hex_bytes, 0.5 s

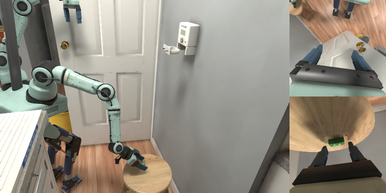R 21 886 819, 69 71 18, -25 0 97, 66. L -456 158 1315, 0 100 0, -87 0 49, 94. Camera 1368, 2 47 88, 100 -3 0

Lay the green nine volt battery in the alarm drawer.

80080080080080080038B800800800800800800000
